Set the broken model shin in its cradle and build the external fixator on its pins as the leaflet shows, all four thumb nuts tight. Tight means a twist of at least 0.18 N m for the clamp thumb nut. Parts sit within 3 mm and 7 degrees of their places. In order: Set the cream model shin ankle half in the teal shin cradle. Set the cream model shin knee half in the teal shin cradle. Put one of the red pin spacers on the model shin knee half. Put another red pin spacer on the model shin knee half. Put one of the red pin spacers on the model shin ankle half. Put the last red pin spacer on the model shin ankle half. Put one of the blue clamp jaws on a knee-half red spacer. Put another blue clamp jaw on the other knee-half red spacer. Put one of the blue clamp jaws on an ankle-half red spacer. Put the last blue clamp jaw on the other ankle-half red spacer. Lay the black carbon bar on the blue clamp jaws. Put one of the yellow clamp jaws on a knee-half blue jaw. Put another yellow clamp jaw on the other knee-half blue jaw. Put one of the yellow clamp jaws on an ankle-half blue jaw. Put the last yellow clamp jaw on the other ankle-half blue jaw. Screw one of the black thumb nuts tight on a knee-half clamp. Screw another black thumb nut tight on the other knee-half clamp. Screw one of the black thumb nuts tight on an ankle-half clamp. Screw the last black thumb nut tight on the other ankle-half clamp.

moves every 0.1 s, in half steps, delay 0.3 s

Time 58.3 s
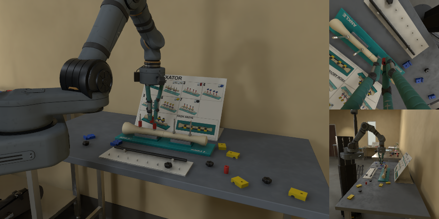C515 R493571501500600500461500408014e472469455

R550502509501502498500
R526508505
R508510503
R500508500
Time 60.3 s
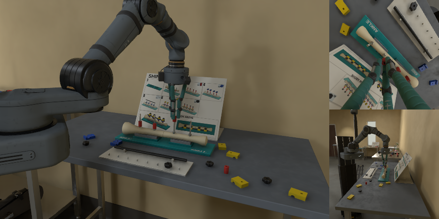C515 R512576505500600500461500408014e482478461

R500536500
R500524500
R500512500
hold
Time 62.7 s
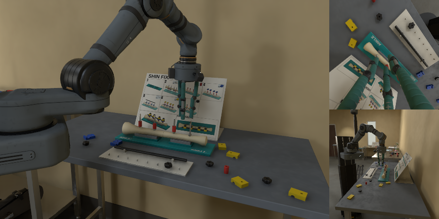C515 R525570487499600500461500408035e488474447

R559518417
R559524417
R560532419
R554542426
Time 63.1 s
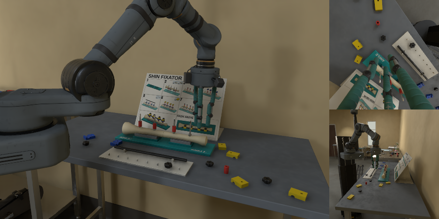C515 R538572468500600500461500408035e496475436

R545554438
R533558454
R521552476
R510538491
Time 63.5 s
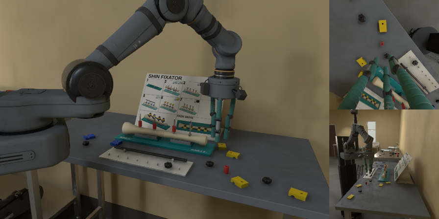C515 R551580451500600500461500408035e505481428

R503524497
R501512498
hold
hold
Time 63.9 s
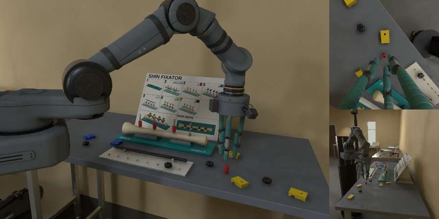C515 R554591446500600500461500408035e509486427

hold
R500520500
R501538498
R500546500
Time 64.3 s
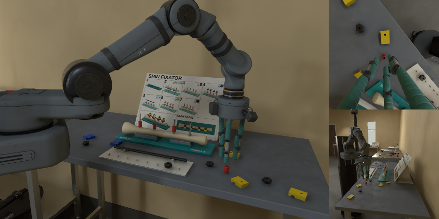C515 R554592446500600500461500408035e509486427

R500542500
R500530500
R500516500
R500506500
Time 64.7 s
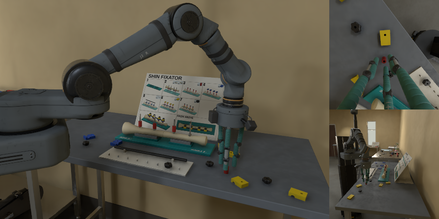C515 R555600446500600500461500408035e512491428

hold
hold
R500500500500498500474
hold
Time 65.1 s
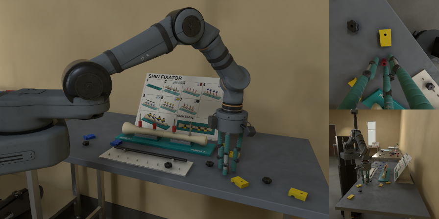C515 R554603446500600500461500408035e512492428

R500500500500500500500
hold
hold
hold
hold
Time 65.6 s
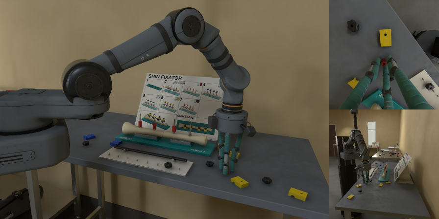C515 R554603446500600500461500408017e512492428

hold
hold
hold
R500482500
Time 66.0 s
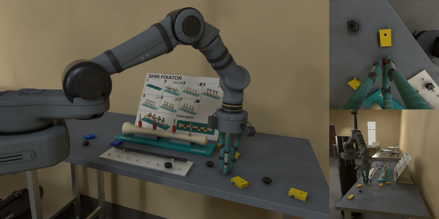C515 R554603446500600500461500408014e512492428

R500460500
R495432509
R489416519
R480412539
R472422556
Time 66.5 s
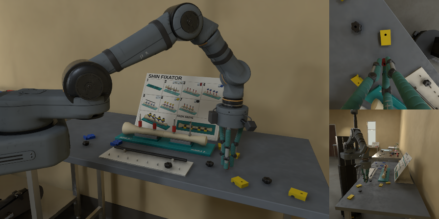C515 R554594447501600500461500408014e509487427

R463434574
R460448583
R456462588
R454472594
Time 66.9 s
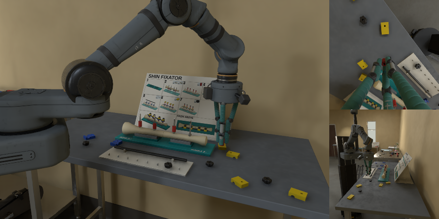C515 R549577458501600500461500408014e501478432

R451480595
R452488593
R453494590
R458496583
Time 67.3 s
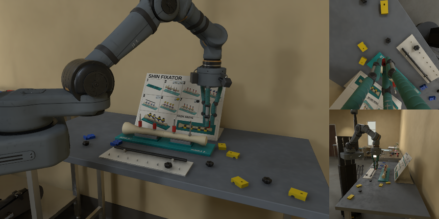C515 R537570480500600500461500408014e495477444

R468500567
R478502545
R490508522
R498512506
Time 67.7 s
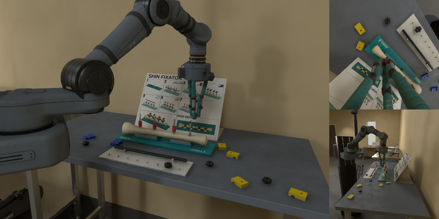C515 R530569496500600499461499408014e490480455

hold
hold
R500500500
hold
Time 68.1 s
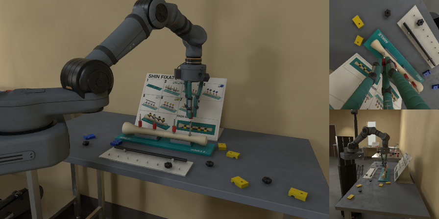C515 R529571498500600500461500408014e490481457

hold
R500504500
R501506498
R501508498
R500508500
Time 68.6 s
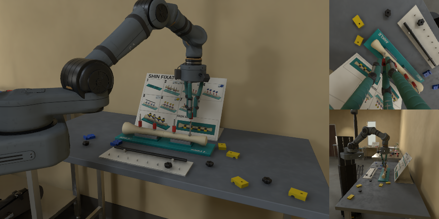C515 R529571498500600500461500408014e490481457

R500510500
R500512500
R500514500
R500514500
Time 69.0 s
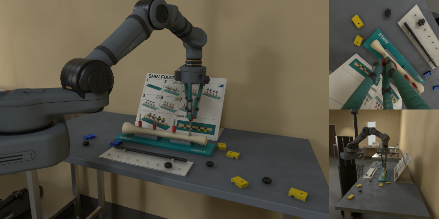C515 R529573498500600500461500408014e490482458

R500516500
R500522500
R500530500502502501500
R500536500
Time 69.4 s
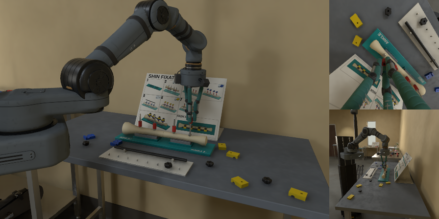C515 R529577498500600500461500408014e491483458

R500538500500500500500
R500536500
R499524502
R500512500
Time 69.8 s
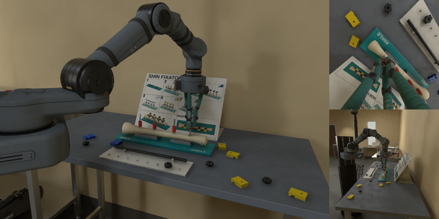C515 R529584498500600500461500408014e492486459

R500504500
hold
hold
R500502500500500500520
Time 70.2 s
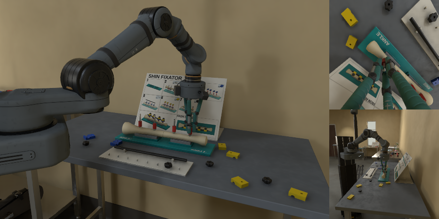C515 R529587498500600500461500408014e493487460

hold
hold
hold
hold
hold
